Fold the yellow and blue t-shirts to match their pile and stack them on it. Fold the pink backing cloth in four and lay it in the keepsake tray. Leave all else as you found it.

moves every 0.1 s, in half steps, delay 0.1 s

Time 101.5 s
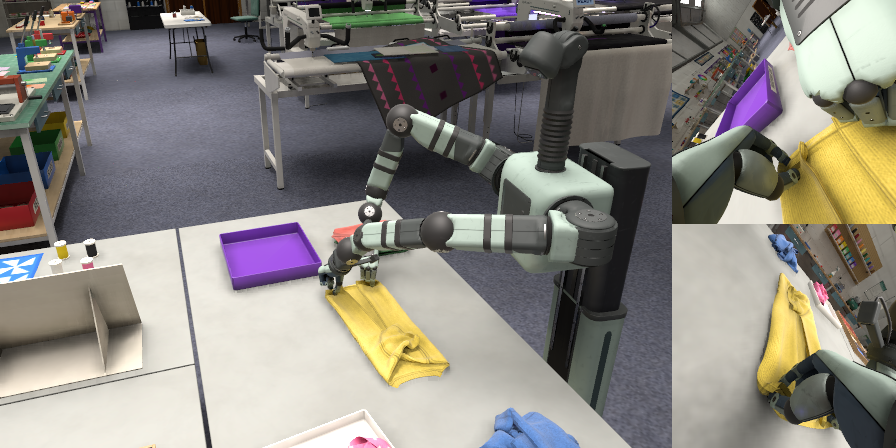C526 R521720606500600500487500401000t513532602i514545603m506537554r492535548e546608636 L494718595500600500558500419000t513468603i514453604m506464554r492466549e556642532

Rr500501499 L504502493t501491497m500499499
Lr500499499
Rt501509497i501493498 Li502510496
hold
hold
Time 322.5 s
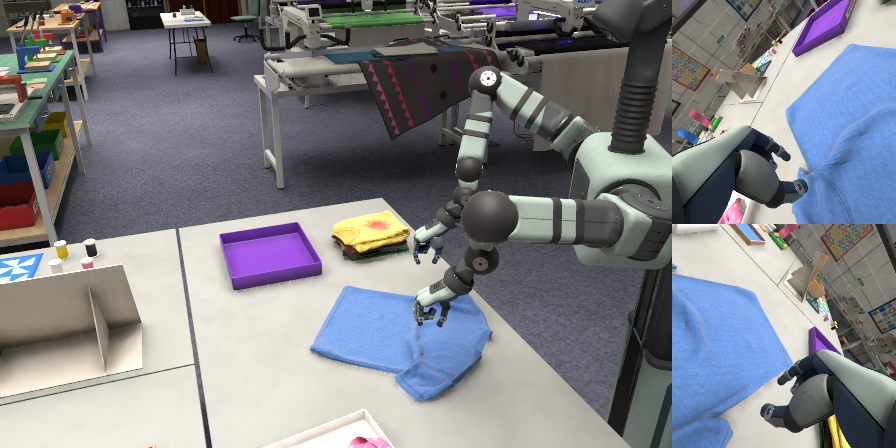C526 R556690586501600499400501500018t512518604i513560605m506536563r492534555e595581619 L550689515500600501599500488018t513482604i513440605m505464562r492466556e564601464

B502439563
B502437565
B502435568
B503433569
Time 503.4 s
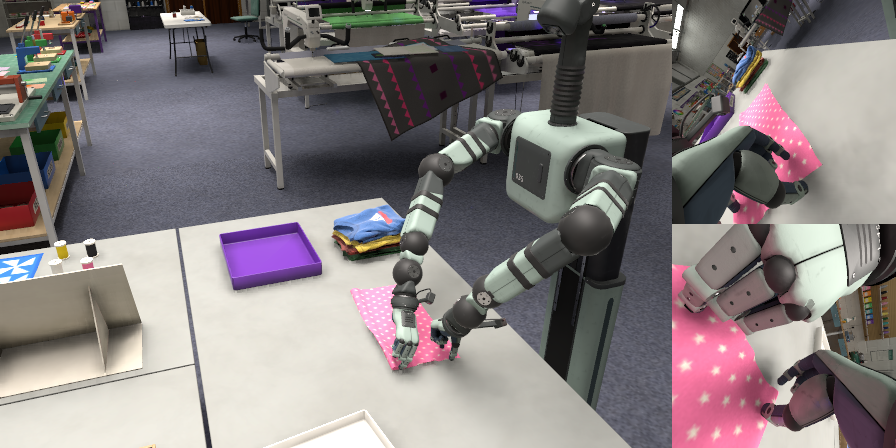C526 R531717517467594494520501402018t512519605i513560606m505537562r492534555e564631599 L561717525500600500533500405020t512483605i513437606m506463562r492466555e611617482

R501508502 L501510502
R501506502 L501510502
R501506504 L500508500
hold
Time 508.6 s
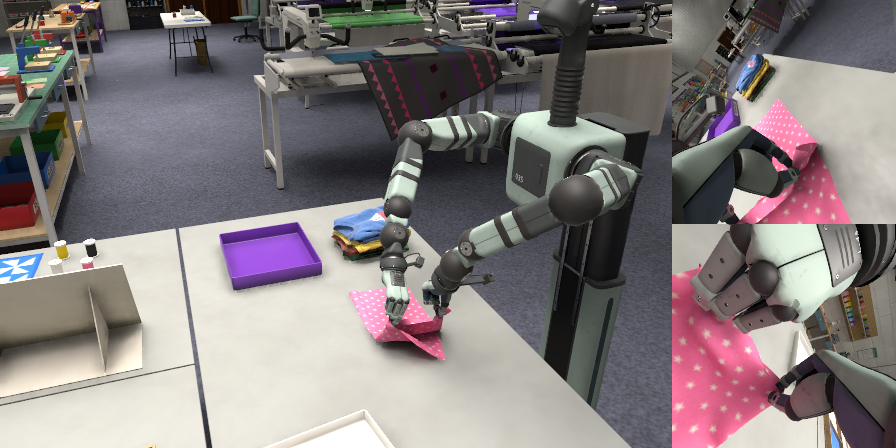C526 R529699529475596485520490403000t513533603i514546605m506538554r491535549e552614617 L558699537502600494531494405000t513467603i514455603m506462553r492464547e607604487

R492476541495500496500 L492474541496502499500e480492519
R491478543495500496500 L491476543
R491482543495500496500 L492482541496500499500
R491486543495498494500 L492484541
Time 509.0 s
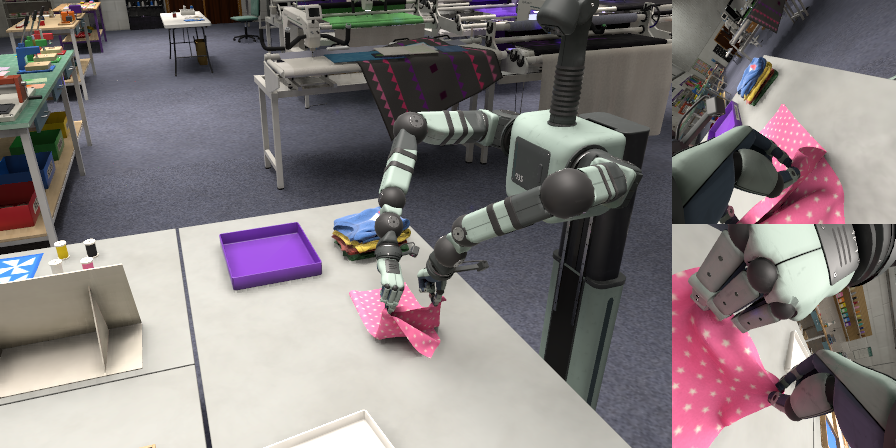C526 R526694537477596482520486403000t513533603i514546605m506538554r491535549e549610625 L556694545503600492530492405000t513467603i514455603m506462553r492464547e603602490

R490486545495498494500 L490486545498500499500
R489488549495500496500 L492488548498502499500
R489492551495500496500 L491492550496502499500
R489492549495498496500 L491492550
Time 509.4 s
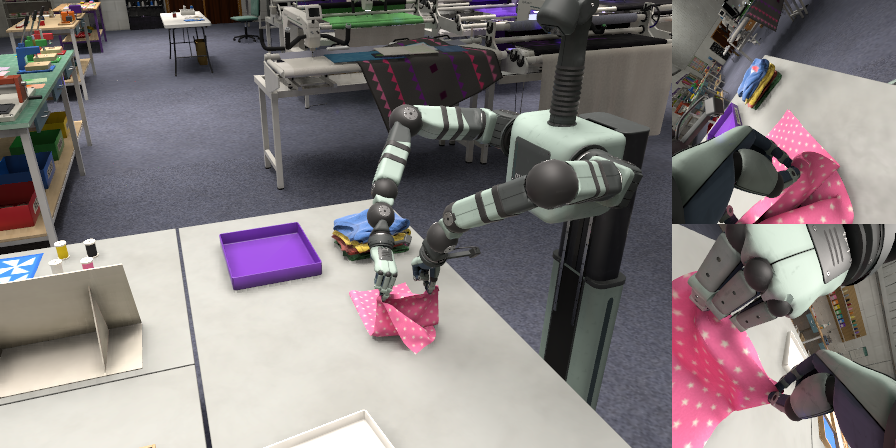C526 R524691547480596478520482404000t513533603i514546605m506538554r491535549e547608635 L553691555504599490530490405000t513467603i514455603m506462553r492464547e598600496

R487494550495498496500e495508544 L491494550498500501500
R487496550495500496500e497508545 L492496548498500501500
R489500549497500495500e498510541 L490500545496500499500
R490502547497498497500e500508535 L490504547496502499500
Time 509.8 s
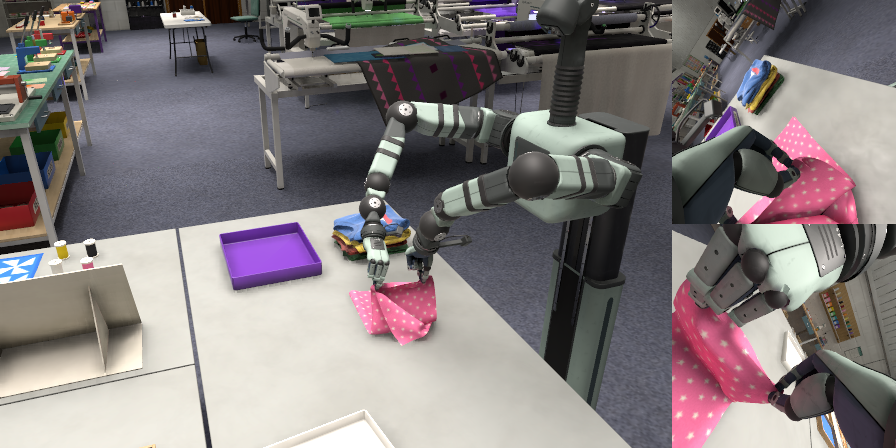C526 R521690557483595474520478405000t513533603i514546605m506538554r491535549e546608645 L551690565504599488529487405000t513467603i514455603m506462553r492464547e592599504

R490506547495500496500e500514535 L490506547
R488508546495500496500 L492506546498500499500
R490510545495498496500 L493508542498500499500
R493514544495498496500 L492512539498502499500
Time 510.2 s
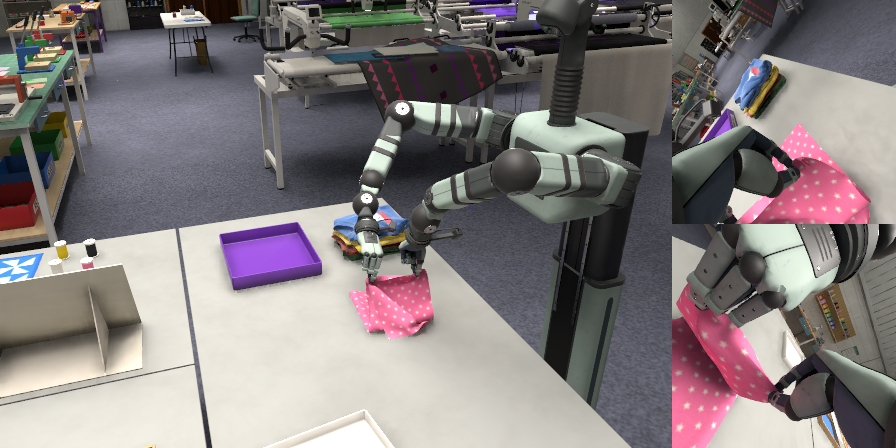C526 R518692568486595471520474405000t513533603i514546605m506538554r491535549e546610653 L548692575505599486529485405000t513467603i514455603m506462553r492464547e586600513

R493516542497500495500 L493514538496502499500
R492516541497500495500 L495516536
R491518537495498496500 L496520534498500501500
R491522535495498496500 L494524534498500501500
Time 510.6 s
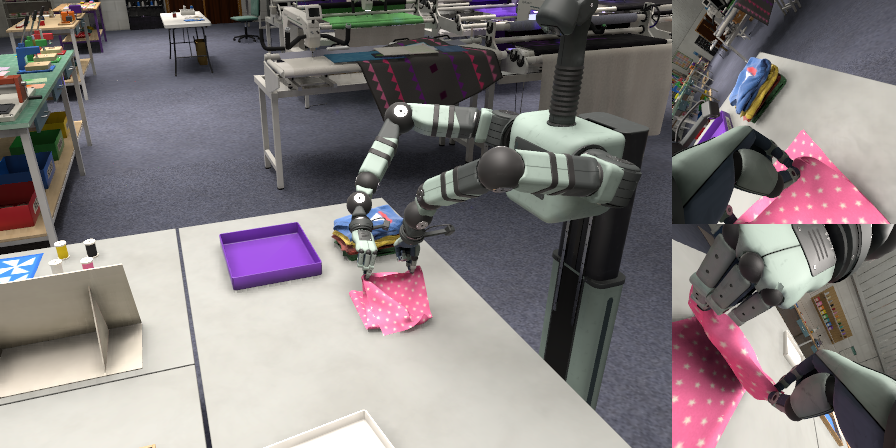C526 R516695577490594468519470406000t513533603i514546605m506538554r491535549e547613660 L546695584506598483527482405000t513467603i514455603m506462553r492464547e582603522

R494524534495500496500 L494524532498500499500
R494526532497500497500 L495526530498500499500
R495530530497500497500 L496530528496502499500e488536532
R496534526495498496500 L496534526e489534534
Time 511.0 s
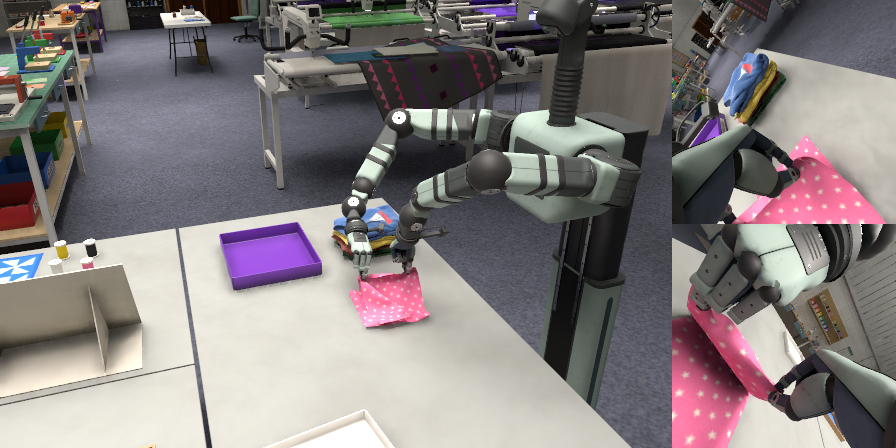C526 R513701585493593465519466408000t513533603i514546605m506538554r491535549e547619663 L544701591506598481527481406000t513467603i514455603m506462553r492464547e579607530

R495538524493498496500 L497536522498500499500e491534535
R494538519495500496500 L497536518496500501500
R498536512495500496500 L498536514
R500534506495498496500 L500532508498502501500
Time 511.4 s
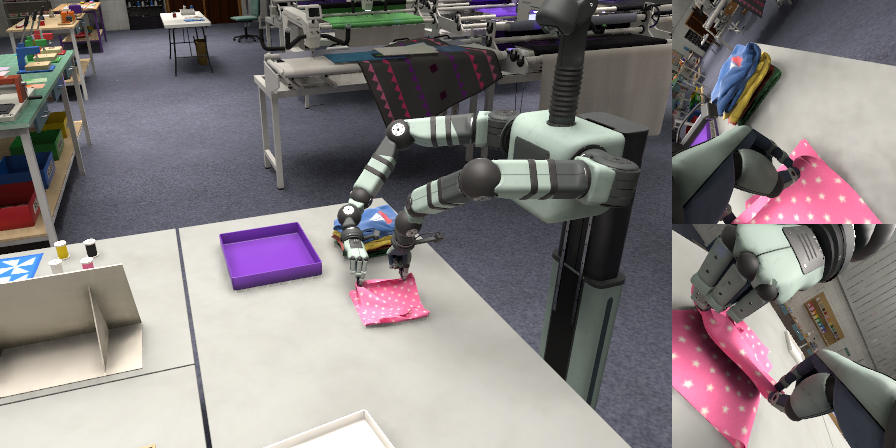C526 R512709590496592461519462409000t513533603i514546605m506538554r491535549e548628664 L543709596507597479526478406000t513467603i514455603m506462553r492464547e577614537

R501532502497498497500 L501530504498502499500
R504528501497500497500 L501526502498500499500
R504516501 L502516501
hold
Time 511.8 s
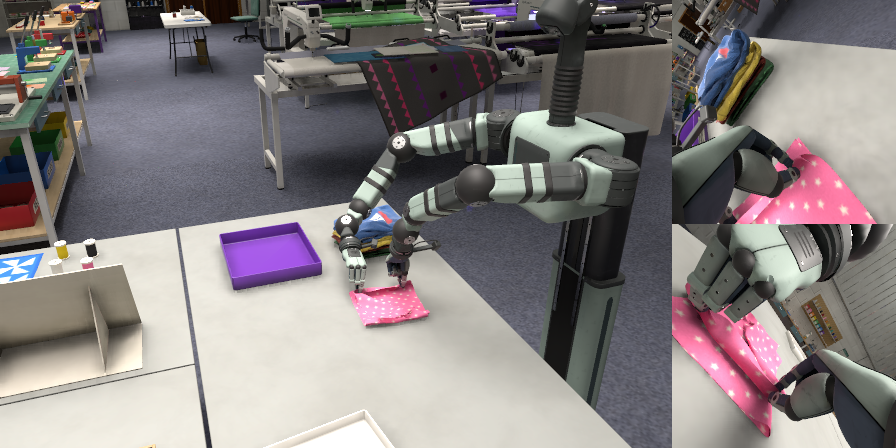C526 R511716591499591458518459411000t513533603i514546605m506538554r491535549e549637663 L542716598507597477526476406000t513467603i514455603m506462553r492464547e576619542

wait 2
R502498499
hold
L503498497
hold
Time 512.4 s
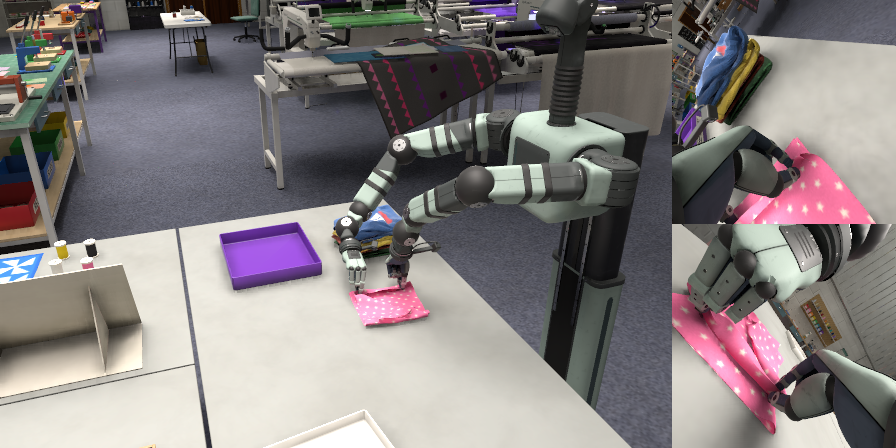C526 R511717591499590457518458411000t513533603i514546605m506538554r491535549e550638662 L542717598507597477526476406000t513467603i514455603m506462553r492464547e576620542

hold
L502498499
hold
Lt500492497i501507497
R502498499506498500500t500501500i500498499m500500502r501500502 Lt500493498i500506498
R502496499512498502500t500497501i500502500m500499504r501499504 L504500501t500494498i500505498
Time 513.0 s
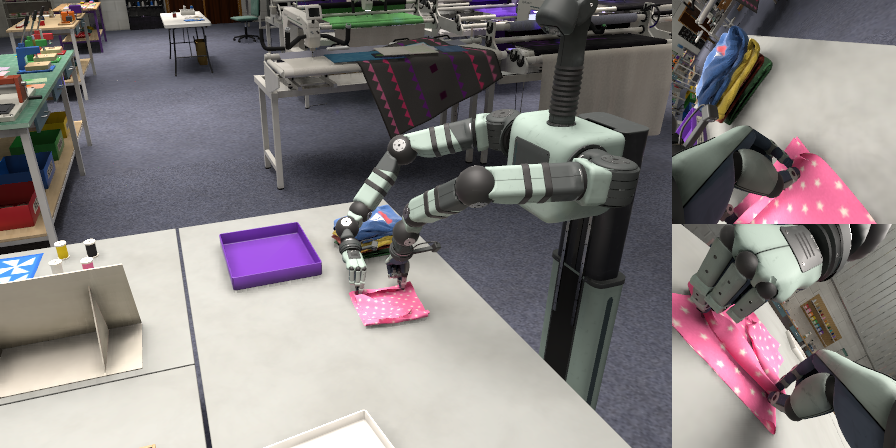C526 R511717591499590457518458411000t513533603i514546605m506538554r491535549e550638662 L542716598507597477526476406000t513467603i514454603m506462553r492464547e576620542

R503496497516498501500t500492501i499508501m500499507r501498506 L503500503t500498499i500502499m500500502r500500501
R502496499516500501500t500495501i499505501r500499505 L503498503t500503501i500497501m500501503r500501504
R502496501516500501500t500494501i499506501 L503498505t500510502i499491502m500501508
R501496504515498500500t500493500i500507500 L500498506t500514502i499487502m500501505r500502506
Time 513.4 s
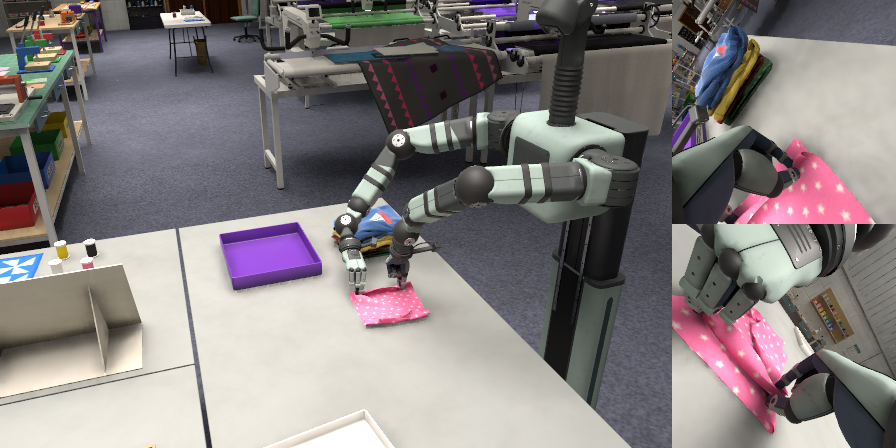C526 R511717591499594467519468407003t513528604i513551605m506536561r492533554e548633660 L542717599507597477526476406000t513467603i514454604m506463554r492465549e576620542

R500498506511498499500t500493500i500507500 L500500508502500501500t500511501r500501505
R499498510508500500500 L498500512506500502500m499500502
R497500516508500500500 L499498518508500502500i500499500
R496500520506500500500 L495498522508500502500
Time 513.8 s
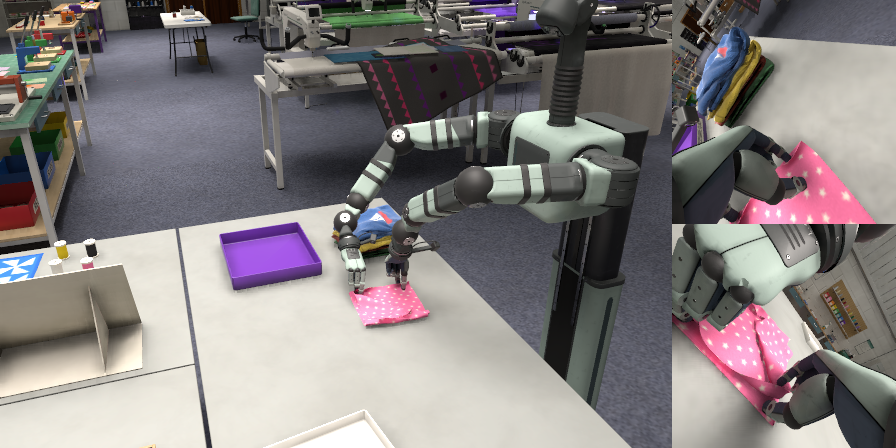C526 R511717593499597476520476405014t513521604i513558605m506537562r492534555e547629658 L542717601506597478526478406014t513480605i513441606m506464560r492466555e576621544

R497498522506500500500 L497500524508500502500m500500502
R497498524507500498500 L497500524506500502500
R498498520507498498500 L499498518506500502500
R497498516506500500500 L499498510508500502500
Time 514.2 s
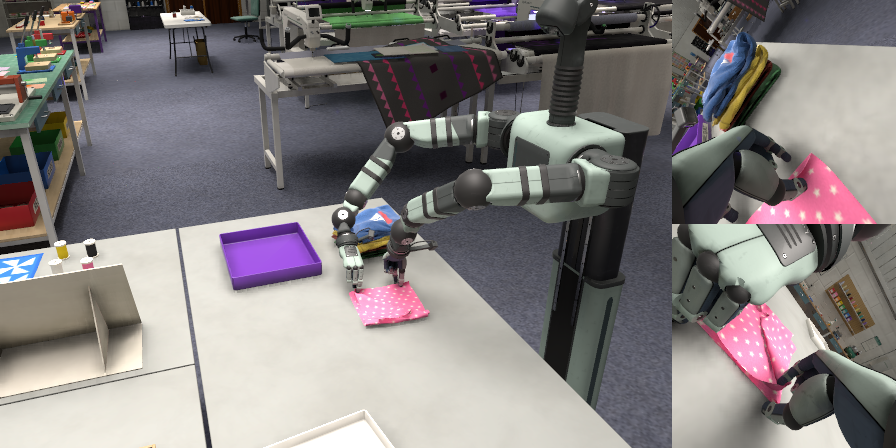C526 R510717598500598480520481404015t513521604i513559605m506537562r492534555e547627659 L540717606505598483526483405015t513480605i513441606m505464562r492466555e576623546

R497494510508508500500 L499496502510498503500
R500488508511514499500 L501490498510494503500
R500480506511516497500 L501482496507492504500
R498472508511516497500 L500476494507492504500
